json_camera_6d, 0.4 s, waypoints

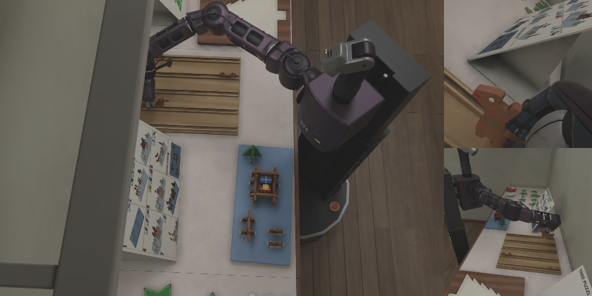R -251 -167 1563, -1 36 93, -8 93 -36, 4, tips 12 31 104, 20 48 105, 5 48 105, -8 35 48, -18 34 43. Base. Camera 1485, 0 -37 -93
{"arm": {"position": [-0.251, -0.167, 1.563], "rotation": [0.997, 0.075, -0.023, -0.078, 0.928, -0.364], "gripper": 0.004, "thumb": [0.012, 0.031, 0.104], "index": [0.020, 0.048, 0.105], "middle": [0.005, 0.048, 0.105], "ring": [-0.008, 0.035, 0.048], "little": [-0.018, 0.034, 0.043]}, "base": [0.000, 0.000, 0.000]}

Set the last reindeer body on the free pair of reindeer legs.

{"arm": {"position": [-0.200, -0.110, 1.500], "rotation": [0.946, 0.302, -0.113, -0.323, 0.875, -0.360], "gripper": 0.000, "thumb": [0.013, 0.038, 0.102], "index": [0.020, 0.043, 0.104], "middle": [0.005, 0.045, 0.104], "ring": [-0.009, 0.035, 0.047], "little": [-0.018, 0.035, 0.043]}, "base": [0.000, 0.000, 0.000]}
